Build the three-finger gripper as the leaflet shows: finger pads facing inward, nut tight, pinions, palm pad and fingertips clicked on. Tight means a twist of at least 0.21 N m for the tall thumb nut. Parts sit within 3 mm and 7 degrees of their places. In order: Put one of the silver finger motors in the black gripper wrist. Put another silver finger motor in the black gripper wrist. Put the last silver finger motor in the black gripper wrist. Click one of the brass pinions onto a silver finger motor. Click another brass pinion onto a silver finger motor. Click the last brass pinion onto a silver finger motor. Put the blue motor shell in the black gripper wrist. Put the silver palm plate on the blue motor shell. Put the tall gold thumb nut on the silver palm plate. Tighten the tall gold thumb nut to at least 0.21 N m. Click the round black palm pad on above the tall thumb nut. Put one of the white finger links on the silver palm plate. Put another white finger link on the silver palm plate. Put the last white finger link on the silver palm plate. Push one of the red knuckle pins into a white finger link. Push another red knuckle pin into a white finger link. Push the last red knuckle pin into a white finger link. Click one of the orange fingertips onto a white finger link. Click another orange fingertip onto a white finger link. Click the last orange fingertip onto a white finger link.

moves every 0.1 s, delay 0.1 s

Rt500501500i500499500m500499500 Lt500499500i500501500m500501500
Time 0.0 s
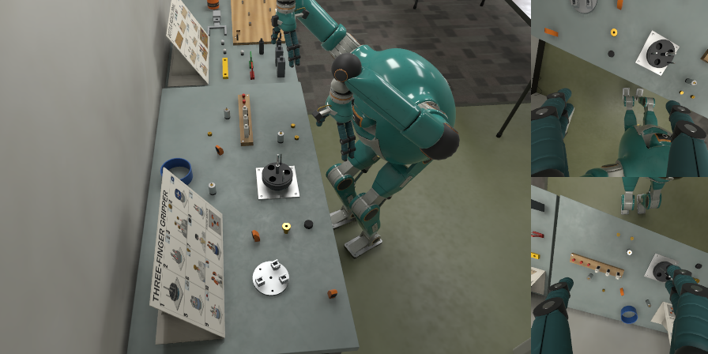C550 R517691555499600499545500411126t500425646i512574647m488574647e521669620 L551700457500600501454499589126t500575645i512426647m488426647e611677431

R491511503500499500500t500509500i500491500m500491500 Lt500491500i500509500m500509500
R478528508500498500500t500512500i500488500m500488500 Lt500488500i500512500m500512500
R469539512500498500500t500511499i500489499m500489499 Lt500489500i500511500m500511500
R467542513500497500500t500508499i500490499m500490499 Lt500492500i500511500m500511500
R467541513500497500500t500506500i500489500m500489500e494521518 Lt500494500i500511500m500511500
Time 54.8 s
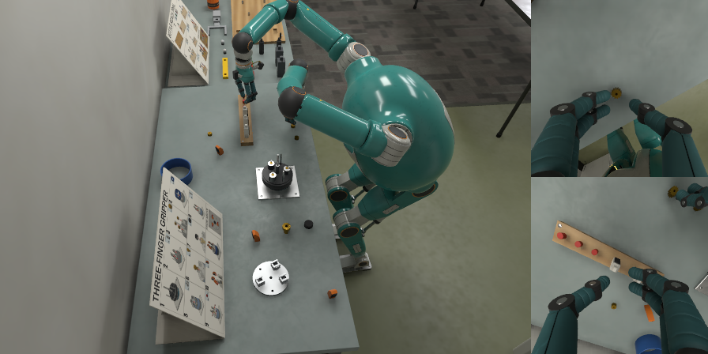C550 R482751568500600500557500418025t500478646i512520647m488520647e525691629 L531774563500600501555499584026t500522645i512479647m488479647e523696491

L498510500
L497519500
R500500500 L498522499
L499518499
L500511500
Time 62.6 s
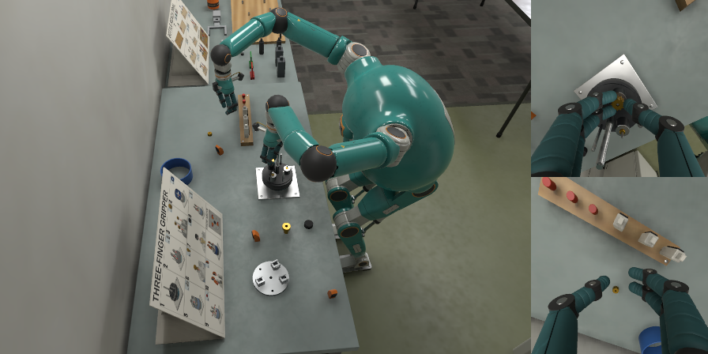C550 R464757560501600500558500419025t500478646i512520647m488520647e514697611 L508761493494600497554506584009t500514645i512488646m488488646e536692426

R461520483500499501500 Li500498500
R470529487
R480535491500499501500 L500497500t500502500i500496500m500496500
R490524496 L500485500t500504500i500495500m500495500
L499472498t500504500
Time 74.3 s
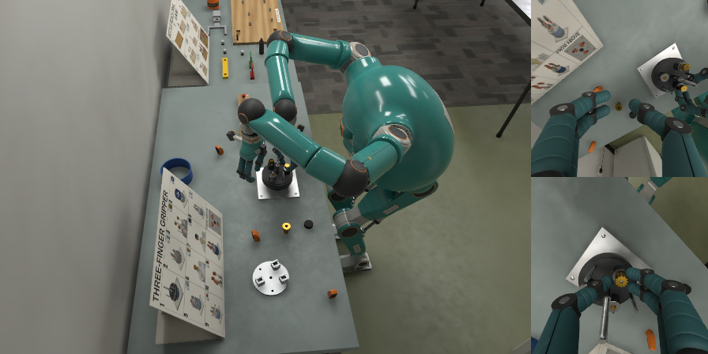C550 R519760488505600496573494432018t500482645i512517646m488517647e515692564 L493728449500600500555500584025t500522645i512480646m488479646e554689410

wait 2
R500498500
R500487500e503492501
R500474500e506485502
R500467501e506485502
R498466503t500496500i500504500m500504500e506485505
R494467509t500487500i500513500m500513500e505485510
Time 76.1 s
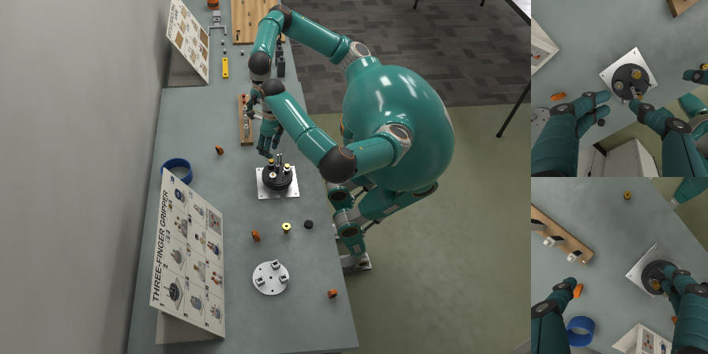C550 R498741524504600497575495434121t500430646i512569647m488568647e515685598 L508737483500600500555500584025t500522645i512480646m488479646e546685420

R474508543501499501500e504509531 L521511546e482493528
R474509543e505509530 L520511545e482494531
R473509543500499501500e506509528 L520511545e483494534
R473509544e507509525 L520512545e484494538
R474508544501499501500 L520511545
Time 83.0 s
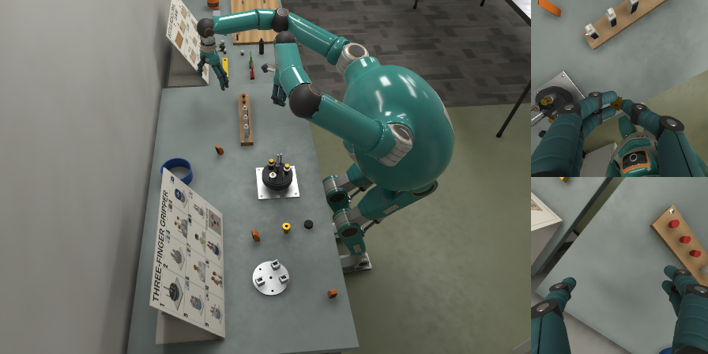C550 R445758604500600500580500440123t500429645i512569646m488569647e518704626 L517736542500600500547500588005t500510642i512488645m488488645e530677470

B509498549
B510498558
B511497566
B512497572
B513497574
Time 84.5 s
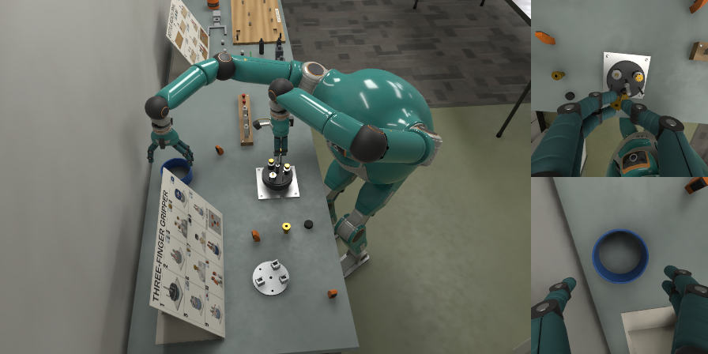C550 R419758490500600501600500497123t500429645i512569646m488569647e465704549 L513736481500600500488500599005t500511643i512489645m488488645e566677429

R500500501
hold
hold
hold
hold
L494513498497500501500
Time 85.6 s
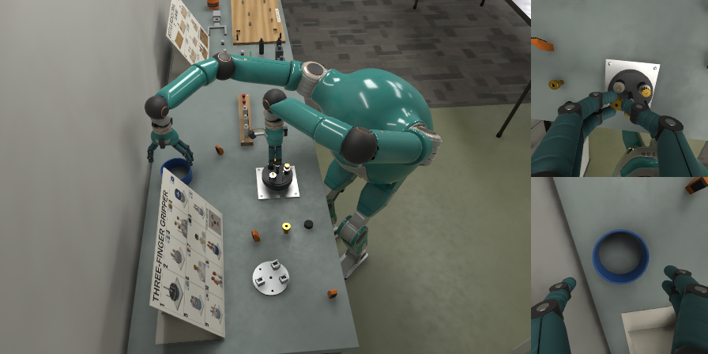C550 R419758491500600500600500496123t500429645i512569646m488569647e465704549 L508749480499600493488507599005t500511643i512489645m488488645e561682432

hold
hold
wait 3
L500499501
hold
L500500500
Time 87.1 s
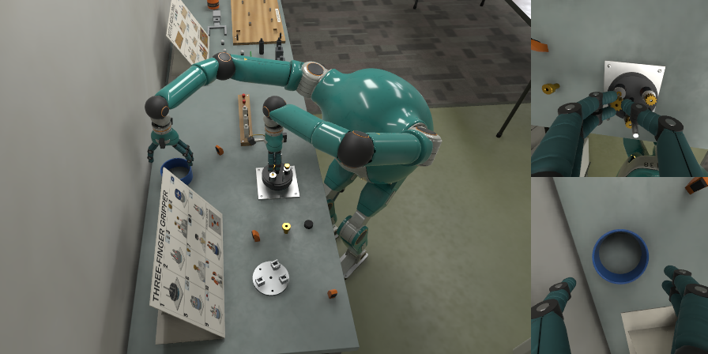C550 R419758491500600500600500496123t500429645i512569646m488569647e465704549 L508755480499600493488507599005t500511643i512489645m488488645e560685431

L500510500e499501501
L500507500
L500505500
L500503500
hold
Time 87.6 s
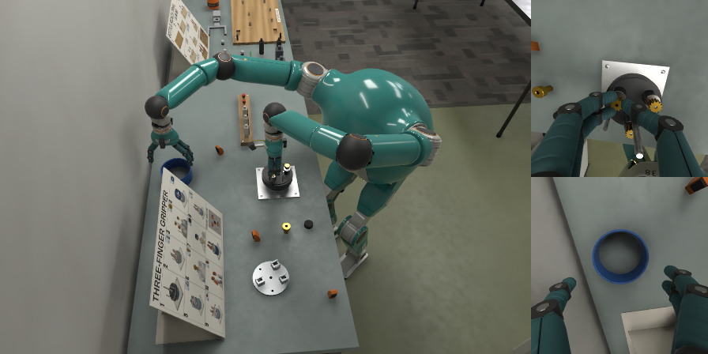C550 R419758491500600500600500496123t500429645i512569646m488569647e465704549 L508760479498600493488507599005t500511643i512489645m488488645e559687430

hold
L500503500
L500506500
L500507500
L500507500
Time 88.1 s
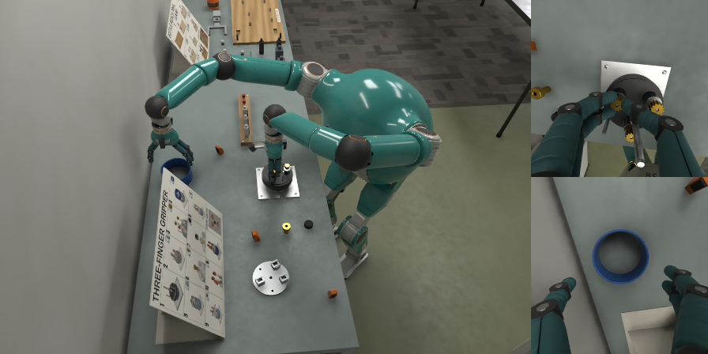C550 R419758491500600500600500496123t500429645i512569646m488569647e465704549 L508761479498600493488507599005t500511643i512489645m488488645e559687430

L500507500
hold
Lt500483491i500514493m500514494
hold
L500504500
L500500500
L500495500
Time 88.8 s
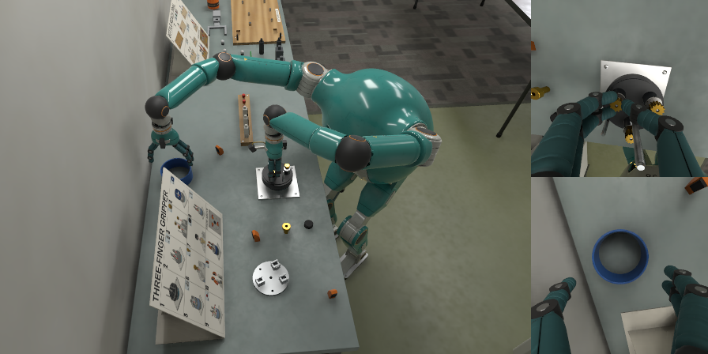C550 R419758491500600500600500496123t500429645i512569646m488569647e465704549 L508762479498600493488507599005t500510643i512489645m488489645e558688430

L500495500
hold
hold
hold
R501513504 L500501500
R502525509500501500500 L500503500t500487494i500511496m500511496
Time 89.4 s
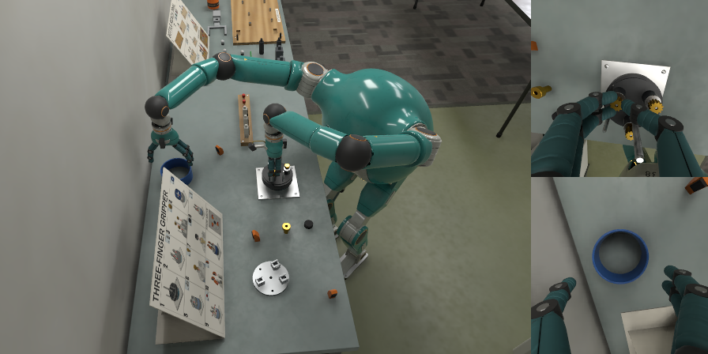C550 R419758491500600500600500496123t500429645i512569646m488569647e465704549 L508761479498600493488507599005t500510643i512489645m488488645e559687430

R501530510 L499503500t500496498i500504499m500504499
R501527508 Lt500501500i500499500m500499500
R501524504 Lt500502500i500498500m500498500
R500520501500501500500t500505500i500495500m500496500
R500512500t500510500i500492500m500493500
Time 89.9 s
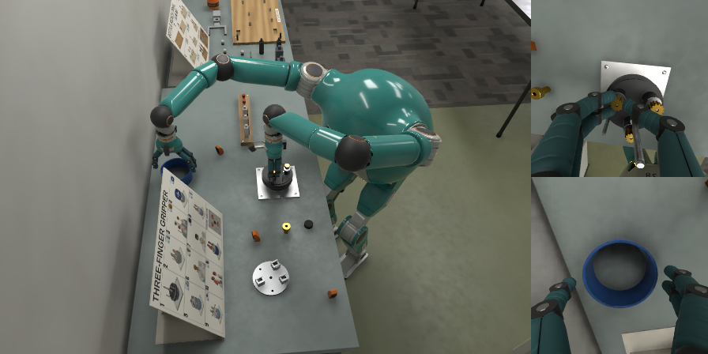C550 R419772495499600500600501496123t500429645i512569646m488569647e464709554 L508761479498600493488507599009t500513643i512487645m488487645e558688430

Rt500508502i500495502m500495502
Rt500501500i500498500m500498500 Li500501499
R500500500t500496500i500496500m500497500 Lm500501499
Rt500496499i500497499m500498499 Lt500499499
Ri500497499m500497499
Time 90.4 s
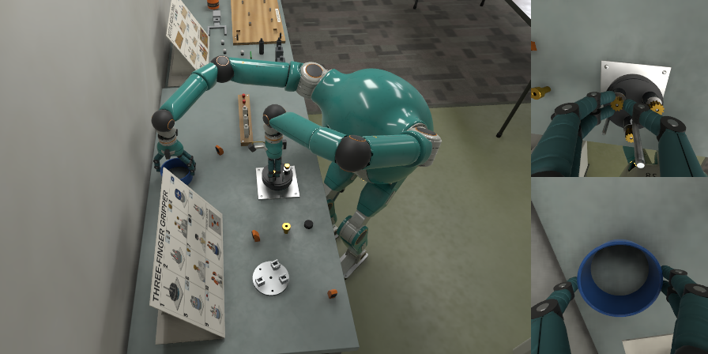C550 R419775495499600500600501495110t500435646i512562647m488562647e464710554 L508761479498600493488507599010t500513643i512486645m488486645e558688430

Rt500505500i500498500m500498500
Rt500518502i500489502m500490502 L500498500
Rt500527502i500482502m500482502 L500485499500499500500
Ri500481502m500481502 L500473494500496500500t500504500i500496500m500496500
Rt500522501i500481501m500482501 L500476479500488500500t500515502i500485501m500485501
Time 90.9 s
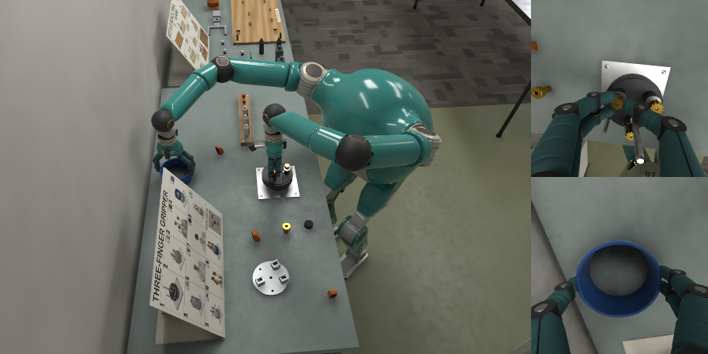C550 R419775495500600500600501495105t500437646i512559647m488560647e464710554 L508761479499600493488507599010t500513643i512487645m488486645e559687430

Rt500520501i500483501m500484501 L499486464501478500500t500525503i500476502m500476502
R500496499t500518501i500484501m500485501 L498499453501472500500t500529502i500471502m500472502
R500491500t500516502i500486501m500487501 L499508448501469500500t500530501i500471501m500471501e518501477
R500485500t500515502i500488501m500488501 L499512447501468500500t500523500i500477500m500477500
R500482500t500514502i500489501m500490501 L499512448501468501500
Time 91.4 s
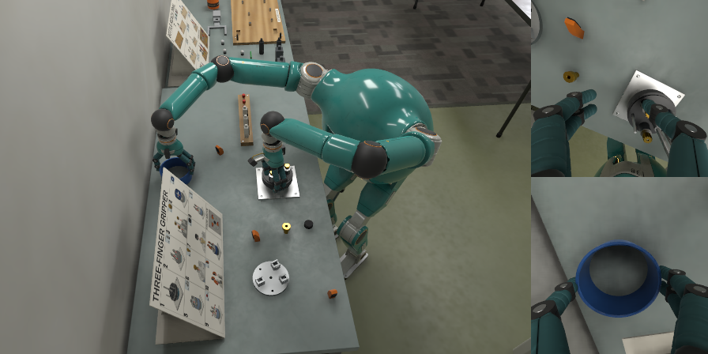C550 R419773495500600500600500495105t500437645i512558647m488559647e464710554 L508754459501600495449505586073t500546646i512456647m488456647e568684421

R500487500t500512502i500490501m500491501e502492500 L499513447501467501500
L498512447501468501500
Rt500511502i500491501m500492501 L498512447501468501500t500501500
L498512447500468501500i500499500
R500500500 L499512447500468501500
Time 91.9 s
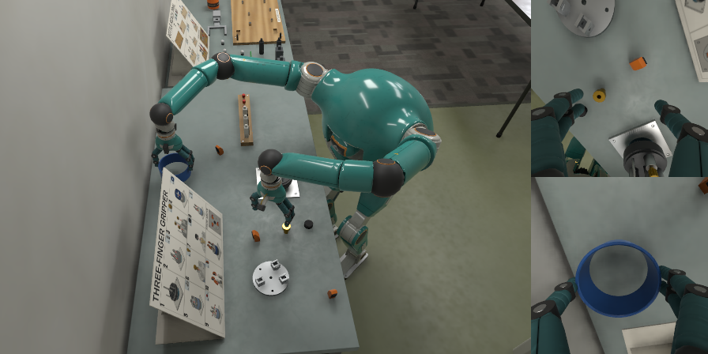C550 R419768495499600500600501495105t500436645i512559647m488559647e464707554 L507761430502600498408503540100t500559646i512442647m488442647e576689410

L499512447500468501500e507508491
L499513447500468501500
L498512448500468501500
L499512448500468501500
L499511451499470502500
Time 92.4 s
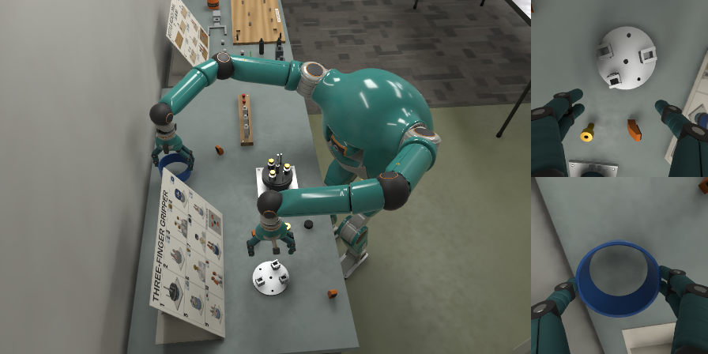C550 R419768495500600500600501495106t500436646i512559647m488559647e464707554 L507767404502600500401502486100t500559646i512442647m488442647e579695405

L499507469499482501500
hold
L499500500
L500500501
L500500500500500500500
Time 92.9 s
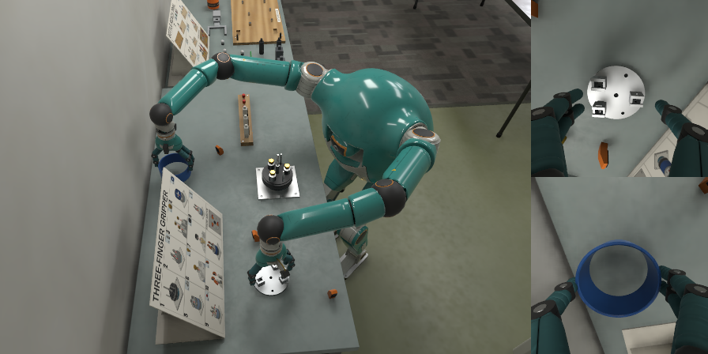C550 R419768495500600500600500495106t500436646i512559647m488559647e464707554 L507771387500600501412500453100t500559646i512442647m488442647e578700404

hold
L500500501
R500500501
hold
hold
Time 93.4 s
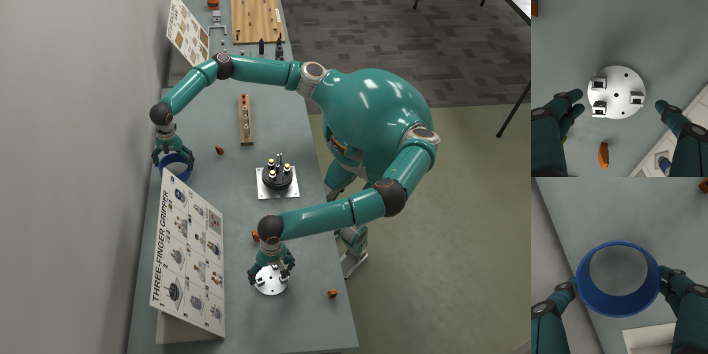C550 R419768495500600500600500495106t500436646i512559647m488559647e464707554 L507771388500600501412501453100t500559646i512442647m488442647e578700404

hold
R520490499
R540479497
R548474497
R549475497
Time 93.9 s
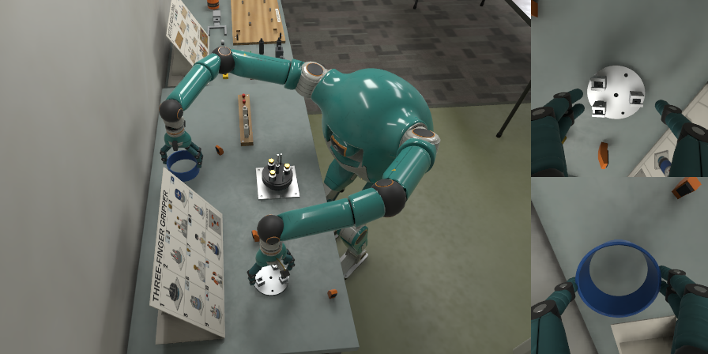C550 R430763494499600500600501495106t500436646i512559647m488559647e465704559 L507771388500600501412500453100t500559646i512442647m488442647e578700404

R548476496
R548476496e505486508
R548475497e505486505
R548475497e505486502
R548476497
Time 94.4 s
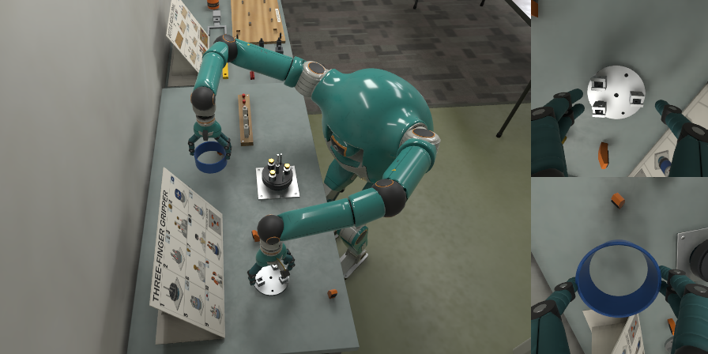C550 R456749492499600500600501495106t500436646i512559647m488559647e468697565 L507771388500600501412501453100t500559646i512442647m488442647e578700404

R548476496
R547476496
R547476496501499499500
R547476496
R547477496e507482487
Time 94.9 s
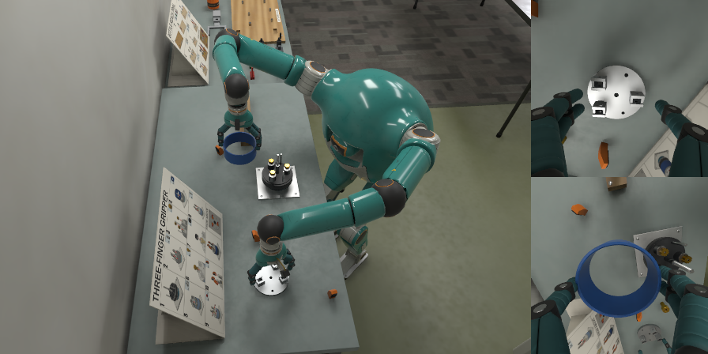C550 R483736490499600500600501495106t500436646i512559647m488559647e470690563 L507771388500600501412501453100t500559646i512442647m488442647e578700404

R548478497e509480485
R548482497500500500500e509482483
R544499497e506489482
R538518497e503495483
R524536498e498505487
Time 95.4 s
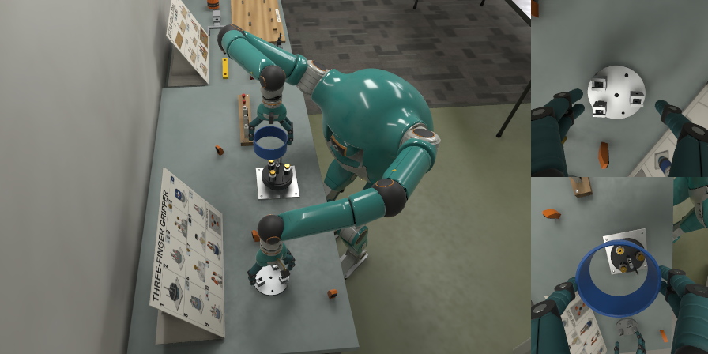C550 R508730488499600499600501495106t500436646i512559647m488559647e474681554 L507771388500600501412500453100t500559646i512442647m488442647e578700404

R510544500e494513492
R502530501
R500509500
hold
hold
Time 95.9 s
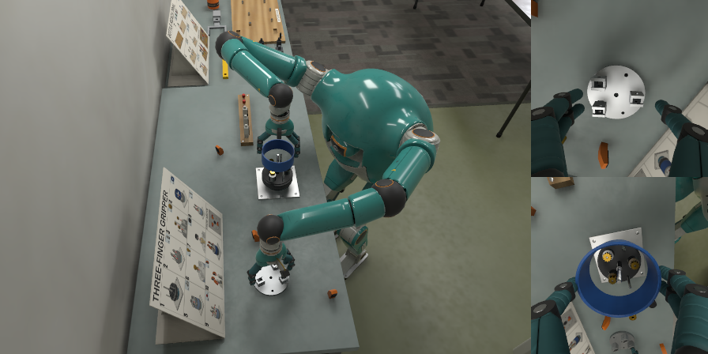C550 R512744487499600500600501495106t500436646i512559647m488559647e472684550 L507771388500600501412501453100t500559646i512442647m488442647e578700404

R499510498500500499500
R499520497
R500525498500500499500
R500525499
R500525500
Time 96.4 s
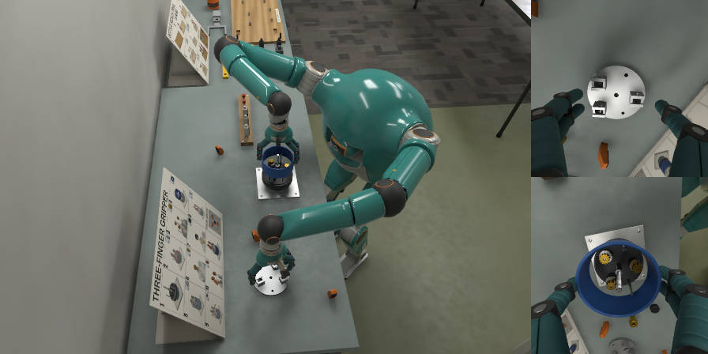C550 R512753486500600500600500495106t500436646i512559647m488559647e471688548 L507771388500600501412500453100t500559646i512442647m488442647e578700404

R500522500e497507497
R500516500e498504498
R500510500e499503498
hold
hold
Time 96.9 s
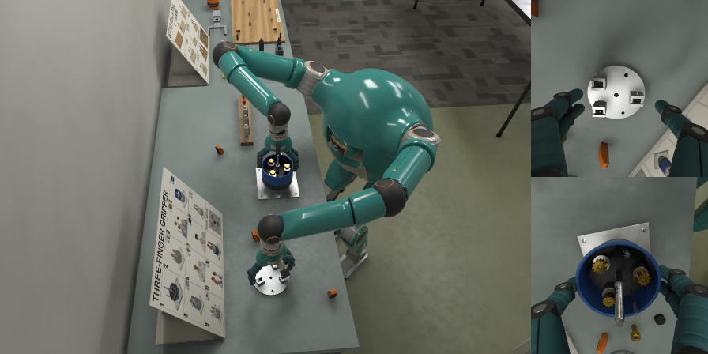C550 R512762486500600499600500496106t500436646i512559647m488560647e469692546 L507771388500600501412500453100t500559646i512442647m488442647e578700404

hold
R500501500t500509502i500494501m500494501 L499509503
Rt500503500i500498500m500498500 L498519506500501501500
Rt500499500i500501500m500501500 L499522505
Rt500498500i500502500m500502500 L500518502
Rt500497500i500503500m500503500 L500511501
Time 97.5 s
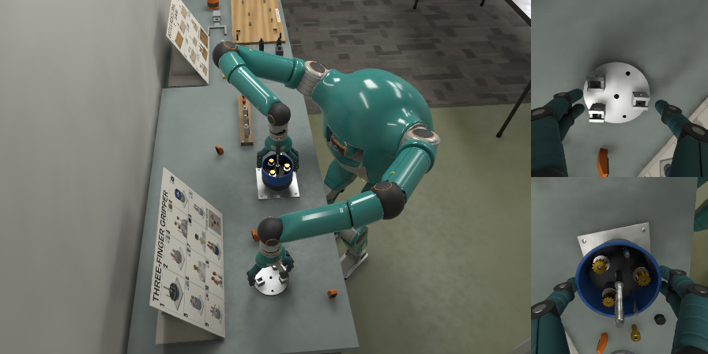C550 R512762486500600499600500496108t500435645i512560647m488561647e469692546 L506777389500600500411500454100t500559646i512442647m488442647e578702403

Rt500496500i500504500m500504500 L500504500
Rt500496500i500507500m500506500
Lt500496500i500503500m500503500
Lt500488500i500511500m500511500
Rt500501500 Li500511500m500511500
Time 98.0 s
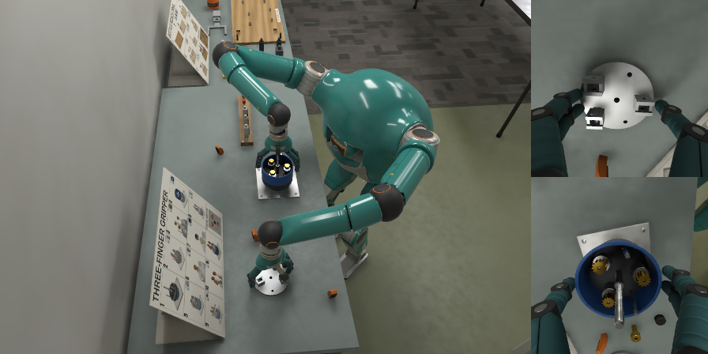C550 R512762486500600499600500496121t500430645i512567647m488568647e469692546 L506780389499600500411500454099t500559646i512442647m488442647e578704403

Lt500492500i500510500m500510500
Lt500505500i500500499m500499500
Lt500496500i500506500m500506500
Lt500485500i500512500m500512500
Lt500478499i500518500m500517499
hold
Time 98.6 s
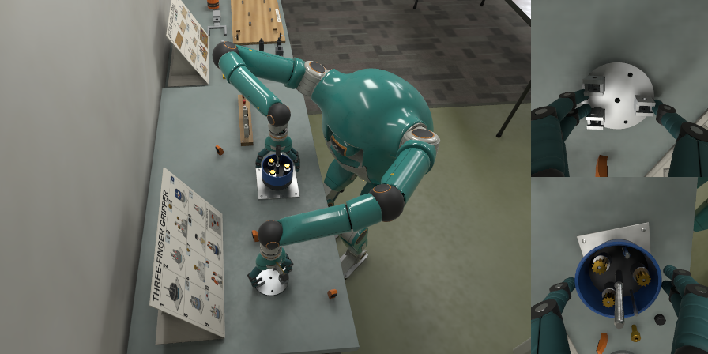C550 R512762486500600499600500495120t500431645i512568647m488568647e469692546 L506780389499600500411500454083t500552646i512451646m488452647e578704403

Lt500476497i500522498m500519498
R500497500 Lt500475498i500524498m500515499
R500486500 Lt500476498m500514499
R500473500t500505500i500496500m500496500 Lt500478498i500523498m500513499
R499467500t500513500i500488500m500488500 Lt500479498i500521498m500512499
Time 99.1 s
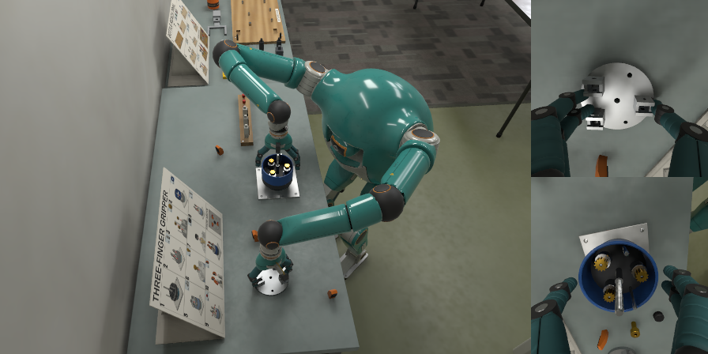C550 R512758486500600499600500495120t500431645i512568647m488568647e470691547 L506780389499600500411500454080t500551646i512451646m488457647e578704403

R497466500i500488500 Lt500480499i500519499m500511499
R491465501t500508500i500489500m500489500e505487511 Lt500481499i500518499m500510499
R483467502t500505500i500488500m500489500e504489515 Lt500482499
R470475504500499500500t500504500i500488500m500488500 Lt500483499i500519499m500509499
R458485506500498500500t500505500i500488500m500489500 L500499500
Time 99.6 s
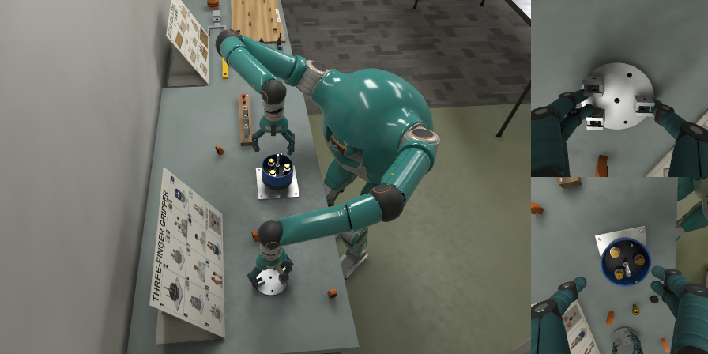C550 R506739487501600499600499496088t500445645i512550647m488551647e472684552 L506780389499600500411500454080t500551646i512450646m488457646e578704403

R451496507500497500500t500507500i500488500m500488500 L500495500i500518499m500509500
R449503507t500509500i500488500m500488500 L500490500t500483499
R447506507501498501500t500509500i500488500m500488500e497510517 L500484500m500508500
R447507507500498501500t500509500i500489500m500489500e498508513 L500481500
R447508507500498501500t500509500i500495500m500495500e498508511 L500486500
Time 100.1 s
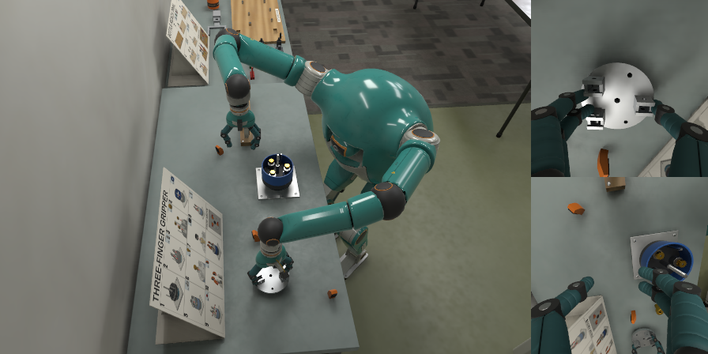C550 R482738491501600500600499499062t500455645i512534647m488535647e470690563 L506776389499600500411500454080t500551646i512451646m488456647e578702403

R449511507500497501500t500512500i500496500m500495500
R459523506t500512500 L500500500
R471532504500499501500t500504499i500494499m500494499
R485523502t500502500i500499500m500499500
R496508500t500505499i500497499m500497499
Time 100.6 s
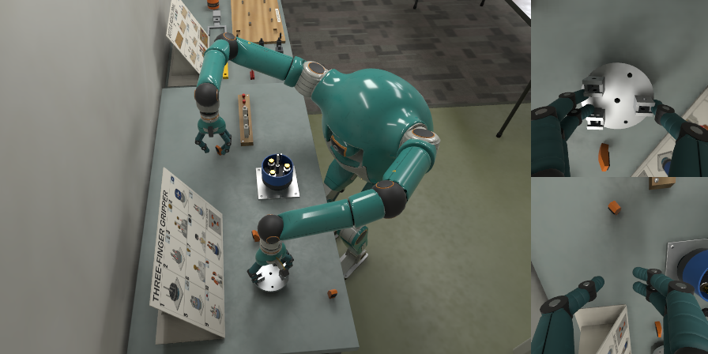C550 R457750495501600501600499503039t500470645i512525646m488525646e468696567 L506773389499600500411500453080t500551646i512451646m488456647e579701403

Rt500511498i500494498m500494498
R501500500t500501500i500502500m500502500
L500499502499502500500
L501494512500515499500
L503489522500529499500e504490501
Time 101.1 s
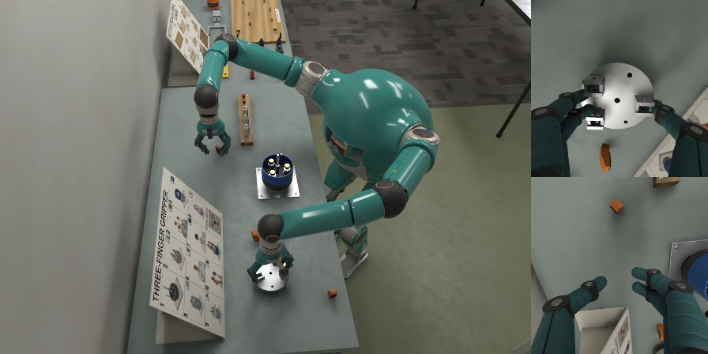C550 R457751494500600500600500503036t500473645i512526646m488526646e468697567 L506773390500600500410500457080t500551646i512451646m488456647e579700403

L503486527500535500500e506487501
L503486527500536500500e505489501
L503487527500536500500e504493500
L504487528501536500500e503494500
L504487528501536499500e503492502
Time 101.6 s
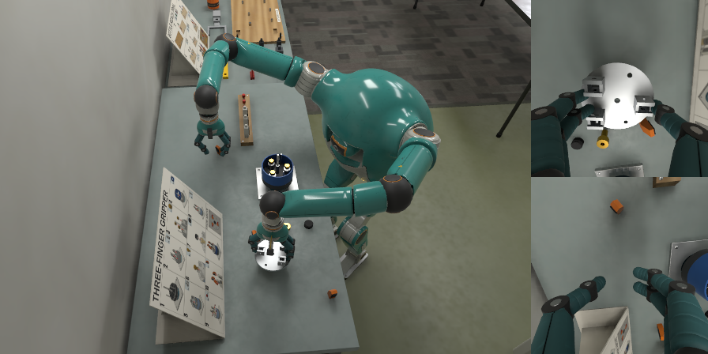C550 R457751494500600500600500503038t500472645i512527646m488527646e468697567 L508766405500600500402500522080t500551646i512451646m488456647e581695404

L503487527500535499500
L503486527500536500500
L503487527500536500500
L503487527501536499500
L503487528501535499500
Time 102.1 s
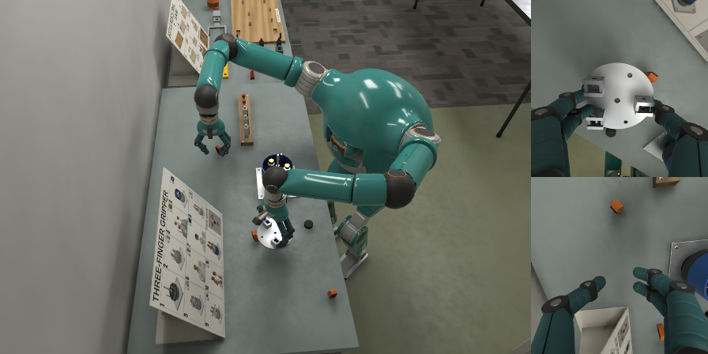C550 R457751494500600500600500503038t500472645i512527646m488527646e468697567 L509759420500600500438500579080t500551646i512451646m488456647e582692405

L503487528500535500500e497493505
L504487528500536500500e497492506
L504487527500536499500e495495506
L503488527500536499500e494497506
L502487527501535500500e494496506
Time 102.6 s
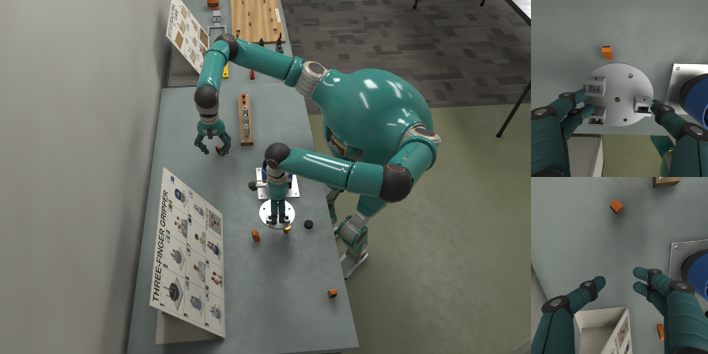C550 R457751494500600500600500503038t500472645i512527646m488527646e468697567 L511752435501600499501501600080t500551646i512450646m488457647e580689407

L503487528501536499500e493496507
L503487527500536499500
L503488527500535500500
L503487527500536500500
L504487526500535500500
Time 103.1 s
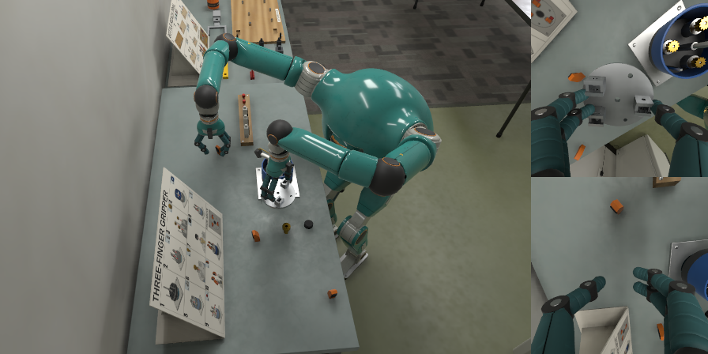C550 R457751494500600500600500503038t500472645i512527646m488527646e468697567 L512746450500600499564500577080t500551646i512450646m488457647e576688411

L503487528500536500500e491495511
L503487528500536499500e490495512
L503487527500535499500e489497512
L503488525500533500500e490498511
L502492516500521500500e494499507
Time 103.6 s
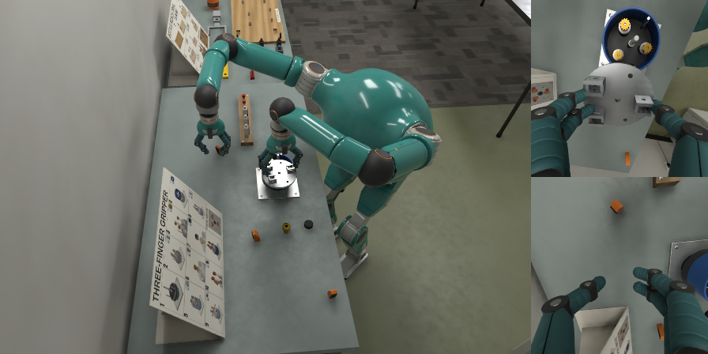C550 R457751494500600500600500503038t500472645i512527646m488527646e468697567 L514739465500600499598500520080t500551646i512450646m488457647e570686416

Le498499503
hold
hold
hold
L499500518498499500500
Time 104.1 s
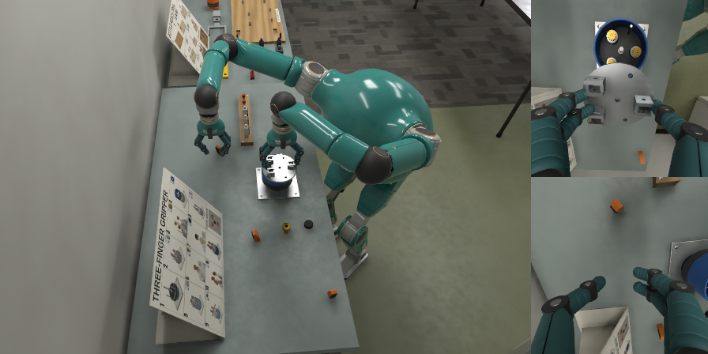C550 R457751494500600500600500503038t500472645i512527646m488527646e468697567 L514738467500600499600500508080t500551646i512450646m488457647e569686418

L499501537497499501500
L499501546496499501500
L498501542496499501500
L499501526
hold
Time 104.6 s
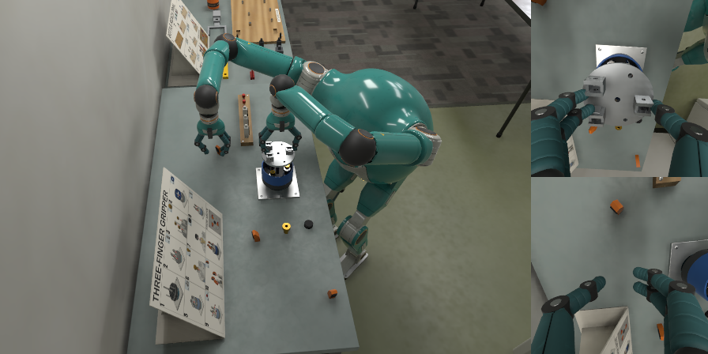C550 R457751495500600500600500503038t500472645i512527646m488527646e468697567 L513738486499600493600502509080t500551646i512450646m488457647e561683431

hold
hold
L500503500
L500506501499499500500
L500506500e500499501
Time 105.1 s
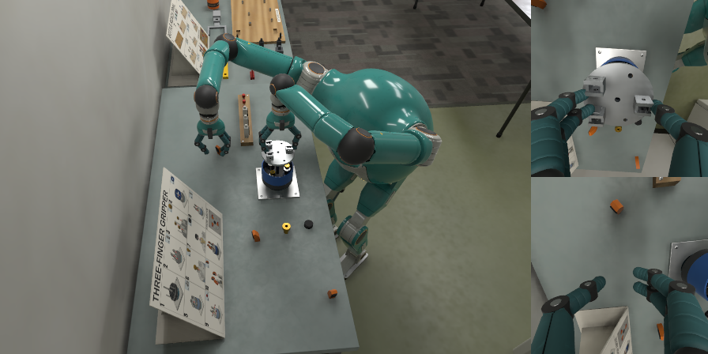C550 R457751495500600500600500503038t500472645i512527646m488527646e468697567 L513739486499600493600502510080t500551646i512450646m488457647e560683432

L500504500e501498500
L500502500
hold
hold
hold
L500507500
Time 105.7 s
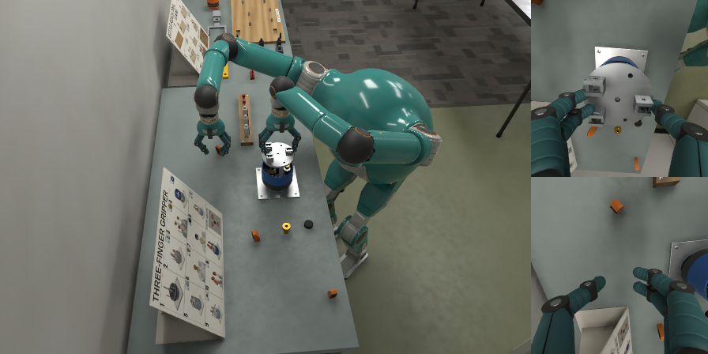C550 R457751494500600500600500503038t500472645i512527646m488527646e468697567 L513741486499600492599502510080t500551646i512450646m488457647e560683433

L500516500
L501520500500501500500
L501517500
L500513500
L500509500
